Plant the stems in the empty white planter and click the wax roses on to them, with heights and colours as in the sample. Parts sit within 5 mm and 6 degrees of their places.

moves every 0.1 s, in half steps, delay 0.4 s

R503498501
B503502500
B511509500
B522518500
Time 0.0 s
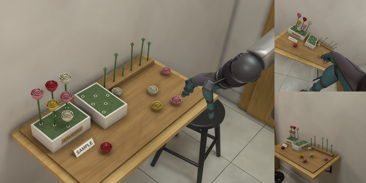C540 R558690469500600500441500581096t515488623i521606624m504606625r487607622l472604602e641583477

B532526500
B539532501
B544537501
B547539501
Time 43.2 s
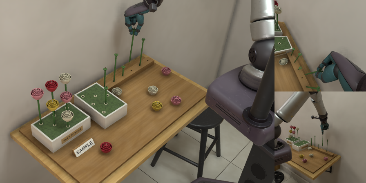C540 R507701591500600500403500523000t515533625i517551625m507544567r490541559l479541554e605602565

R445434386
R441464375
R437488370
R436510368
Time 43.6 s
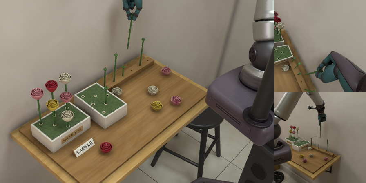C540 R503681582500600500403500523000t515533625i517551625m507544567r490541559l479541554e608594556

R437526370
R439542371
R441552375
R443564381e414514454
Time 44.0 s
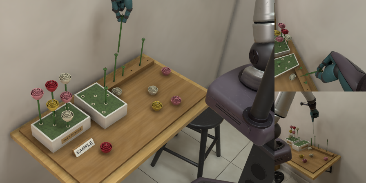C540 R493675563500600500403500523000t515533625i517551625m507544567r490541559l479541554e602588545

R445574386e410520451
R451588395e404526447
R457594407e407530442
R471590432e419528446
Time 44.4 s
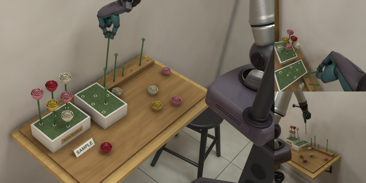C540 R483682543500600500403500523000t515533625i517551625m507544567r490541559l479541554e590587537

R483578457e436526456
R494550479e459518471
R499526492e479510485
Re491504493
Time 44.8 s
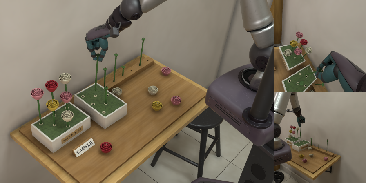C540 R475696527500600500403500523000t515533625i517551625m507544567r490541559l479541554e575591529

R504502499
hold
hold
hold
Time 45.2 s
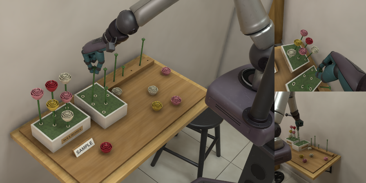C540 R473704523500600500403500523000t515533625i517551625m507544567r490541559l479541554e568594524

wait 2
R507504502
R510510503
hold
R507506502
R504506500
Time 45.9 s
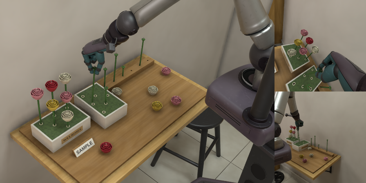C540 R473705523500600500403500523000t515533625i517551625m507544567r490541559l479541554e567594523

R504508500
R502508499
hold
hold
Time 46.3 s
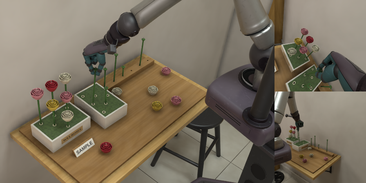C540 R474706523500600500403500523000t515533625i517551625m507544567r490541559l479541554e567594523

hold
hold
R496512500500500496500
R491526499502500493500
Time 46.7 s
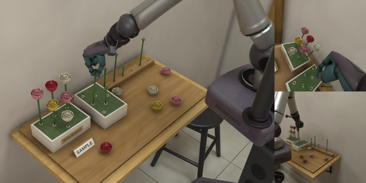C540 R474708523500600500403500523000t515533625i517551625m507544567r490541559l479541554e566595522

R489546500501500491500
R494554500t501506498i500498499
R498544501t500502500i500499500
R500526500t500499500i500501500
Rt500497500i500504501
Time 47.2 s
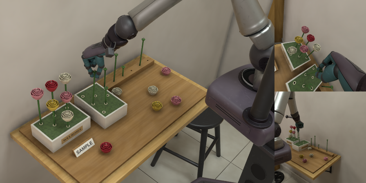C540 R473710524502600500403502523000t515533625i517551625m507544567r490541559l479541554e564596523

Rt500496500i499506501
Rt501488499i498522501m500500503r500500502l500500502
Rt500491499i497522501m500500505r500500503
Rt500498499i499512498m500500506r500500504l501498503
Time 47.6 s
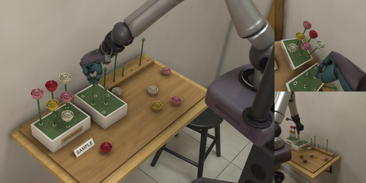C540 R472717524505600500403504523001t515531626i517550625m507544567r490541559l479541554e559600522

Rt500504500i500501499m500499503l501498503
Ri500498499m499500502r500500502l501499503
Rr500500502l500500502
Rm500500501
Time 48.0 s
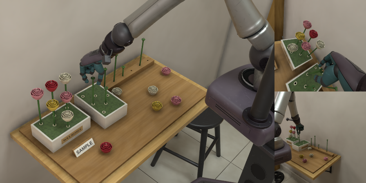C540 R472717524505600500403504523020t515521625i515569627m507544571r490541561l478541555e559600522

Rm500500501r500499501l500500501
Rr500499501
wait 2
R504478499
R504458500t500502499
R507436508t500506498i501496499m500500499r500500499l500500499e540478536
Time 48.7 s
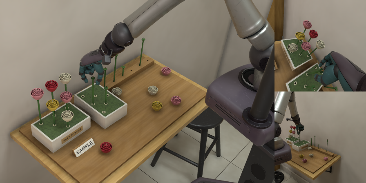C540 R472717524505600500403504523015t516525625i515568625m506543574r490540566l479539559e559600522

R514424518t499502500i500498500m500500501r500500501l501500500
R528430549t500503500i500497500m500500499r500500499
R544444580t500503499i500497499m500500497r500500497l500500498
R558464604499500503500t500498500i499500500m500500501r500500501l500500501
R563478617m500500502r500500502l500500501
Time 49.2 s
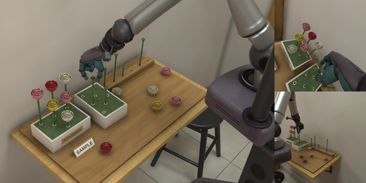C540 R472712524504600501403504523012t516528624i515567625m506543574r490540566l478539559e562598524

R567492622r500500502
R566500625501500502500
R567512624499500503500
R567522622500500504500
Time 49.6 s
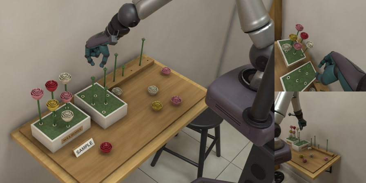C540 R477703534504600501403504523008t516530623i516564624m506543572r490540564l479539558e572594533

R566536620
R562548615
R556568605501500504500
R550586590
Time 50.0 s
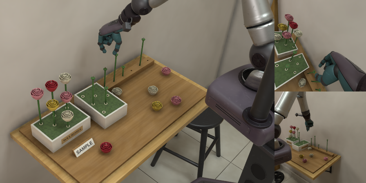C540 R487703554503600500403503523012t515527624i515566625m506543574r490540566l479539560e582594545

R537606563
R524616540
R514606518
R507586506
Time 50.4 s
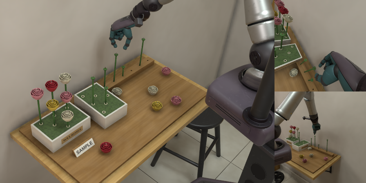C540 R497710572501600500403501523012t515527624i515566625m506543574r490540566l479539560e590600558

R504552500
hold
hold
hold
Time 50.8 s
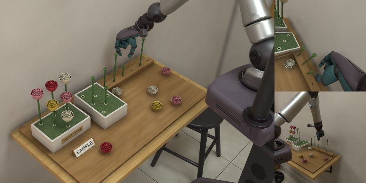C540 R501727581500600500403500523012t515527624i515566625m506543574r490540566l479539560e585608565

R502500499
hold
hold
hold
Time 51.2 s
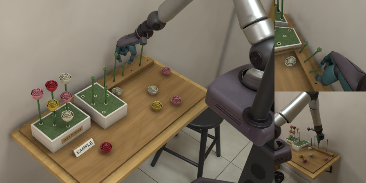C540 R501734581500600501403500523012t515527624i515566625m506543574r490540566l479539560e580611565

hold
R497506499
R495516498
R494532496498500501500
R497544497
R501548497
R502542499
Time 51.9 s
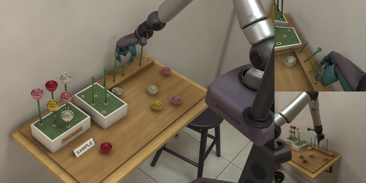C540 R501734581500600501403500523012t515527624i515566625m506543574r490540566l479539560e579611564

R502530499
hold
hold
Rt500504500i501496500
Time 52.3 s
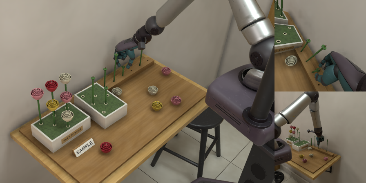C540 R500740580500600500403500523012t515527624i515566625m506543574r490540566l479539560e575615565

hold
Rt500504500i500496500
R504498499t500504500i500496500
Ri500496500
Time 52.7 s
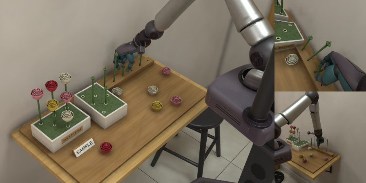C540 R500744580500600500403500523012t515527624i515566625m506543574r490540566l479539560e573617565

Rt500503500i501496500
Rt500503500i501496500
Rt499504500i500496500
Rt500504500i500496500
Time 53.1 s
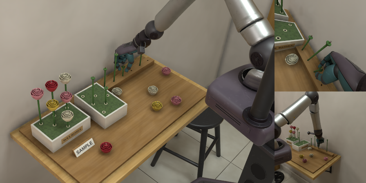C540 R500744580500600500403500523005t515532624i515561625m506543574r490540566l479539560e573617565

Rt500504500i500495500
Rt500501499i500498499
Rt500505498i501494497m500500498r500501498l500500498
Rm500500497r500500497
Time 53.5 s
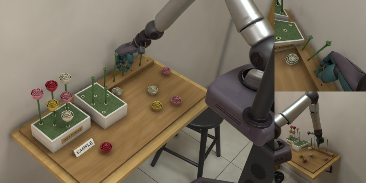C540 R500744580500600500403500523000t515536624i516556625m506543574r490540566l479539560e573617565

Rt501506499m500500497r500500497l501500497
Ri501495499m500500497r500500497
Rm500500497r500500497l501500498
Rm500500497l500500498
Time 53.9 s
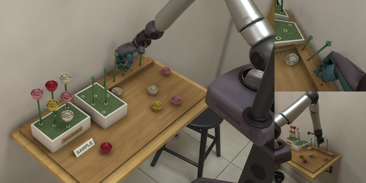C540 R500744580500600500403500523000t515537624i516555625m506543574r490540566l479539559e573617565

hold
Ri501494498m500501498r500501498l500501498
R502496499
R502480499
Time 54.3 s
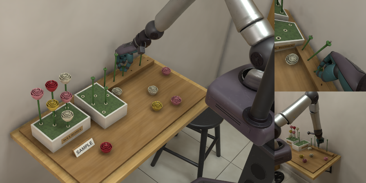C540 R500744580500600500403500523000t515538624i516555626m506543570r490540562l479539556e573617565

R502458499
R504434500
R502414499
R501394497500496500500
R500376494e595460512
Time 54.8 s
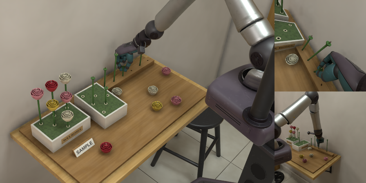C540 R500744580500600500403500523000t515538624i517555626m506544567r490541559l479540554e573617565

R499364487500494500500e601462510
R498356479500492500500
R493358464500490500500
R485368446500490500500
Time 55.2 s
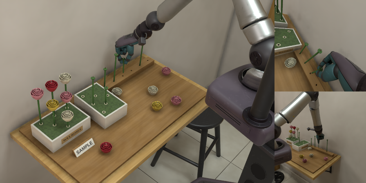C540 R500732580500600500403500523000t515538624i517555626m506545567r490541559l479540553e581611565

R477402419500490500500
R469442394500490500500
R464494381500490500500
R464536379500490500500
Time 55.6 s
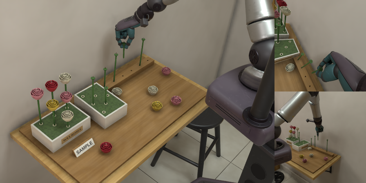C540 R499710577500600500402500519000t515538624i517555626m506545567r490541559l479540553e596604565

R464570385498490501500
R469592392498490501500
R471606404
R477610414500492500500
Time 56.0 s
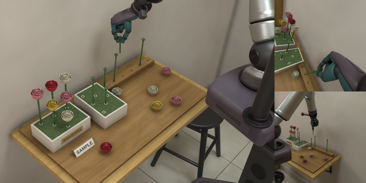C540 R495699563500600500401500514000t515538624i517555626m506545567r490541559l479540553e596597557

R484598436
R490576459
R496548480501498502500
hold
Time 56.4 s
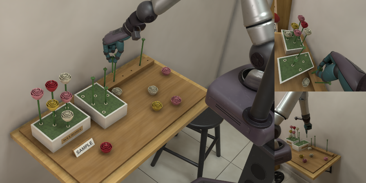C540 R489712546500600499400500509000t515538624i517555626m506545567r490541559l479540553e579597547

hold
hold
hold
hold
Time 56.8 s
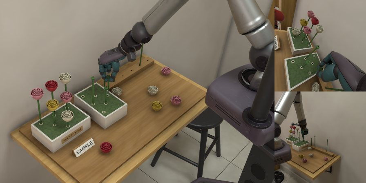C540 R486726537500600500400500506000t515538624i517555626m506545567r490541559l479540553e563601534

hold
hold
hold
R502508499
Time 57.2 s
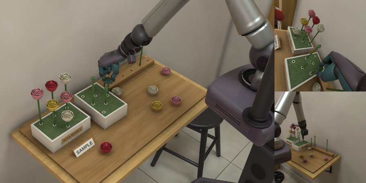C540 R486727537500600500400500506000t515538624i517555626m506545567r490541559l479540553e562601532

R499514498
R499514498
R500508500
R503508501t502506498m500500499r499501500
R503508501
R504508499
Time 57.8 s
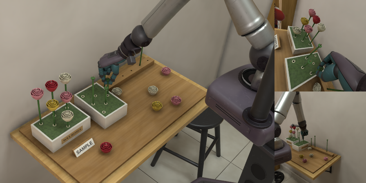C540 R486728537500600500400500506000t515538624i517555626m506545567r490541559l479540553e561602532

hold
hold
hold
hold
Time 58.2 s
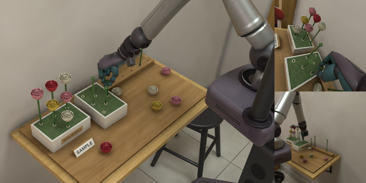C540 R486730537500600500400500506000t516538624i517555626m506545566r490541559l479540553e560603531

hold
R504512500501500504500e480506471
R507526502502500506500e466516455
R506544500503500507500e453530450
R504552500t500504499i500496499e450538459
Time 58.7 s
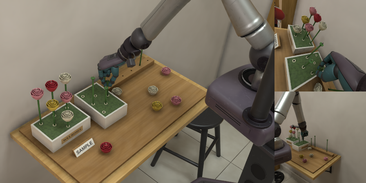C540 R486730537500600500400500506000t516538624i517555626m506545566r490542559l479540553e559603531

R505542502t500501500i500499500
R503524501t500499500i500501500
Rt500497500i500503500
Rt501495500i500505500
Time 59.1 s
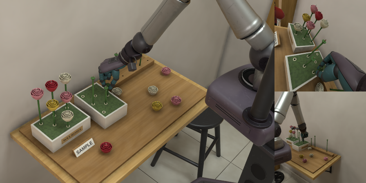C540 R486735537497600500400497506000t516538624i517555626m506545566r490542559l479540553e555605526

Rt500488500i499512500m500500502r500500502l500500502
Rt500491500r500501503
Rt499495500m500498505r500501503
Ri499502500r500500502l500500502
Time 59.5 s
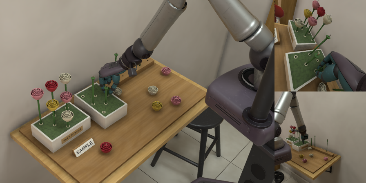C540 R486739537496600501400496506000t516535624i516557626m506545566r490542559l479540553e550609523

Rm500500505r500500502
Rm500500502l500500502
Rm500501502r500500502
Rr500499501
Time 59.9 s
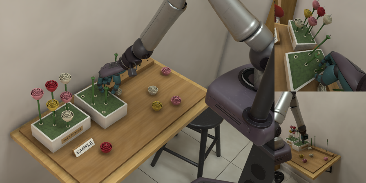C540 R486739537496600501400496506014t515526624i516568626m506543570r490542562l478540556e550609523

Rr500499501l501500501
hold
Rr500499501
Rl500499501
R503496501
R504482500
R503466501t500501500i500498500
R503446501
R501436508t500501500
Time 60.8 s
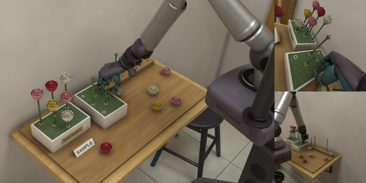C540 R486739537496600501400496506015t515526625i515568626m507544574r490540566l478540559e550609523

R498434529499500498500
R495438553
R490444575499500496500
R489450588
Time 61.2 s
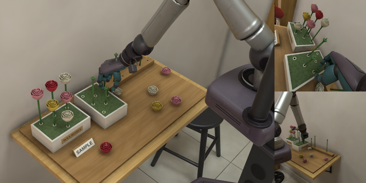C540 R486734538496600501400496506013t515527625i515567626m507544574r490540566l478539559e553606524

R488456591501500497500e596548671
R487462589499500498500e582556640
R491478572e559554602
R495500547e528542560
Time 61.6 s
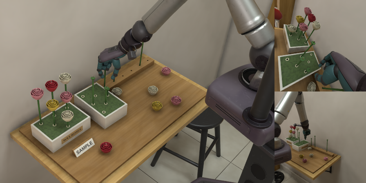C540 R485725545499600500400499506013t515527625i515567626m507544574r490540566l478539559e563602537

R501514523e505528530
R501514508500500500500e496514512
hold
hold
